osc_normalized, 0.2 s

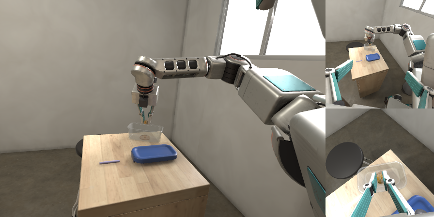R 693 -491 98, 16 -48 -86, -95 -32 0, 17. L 409 19 420, 25 -83 -50, -96 -27 -2, 144. Camera 339 196 355, 36 -90 -25, -91 -40 10

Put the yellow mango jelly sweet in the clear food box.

[0.000, -0.007, -0.004, -0.003, 0.004, -0.006, 0.90, 0.000, 0.000, 0.000, 0.000, 0.000, 0.000, -1.00]
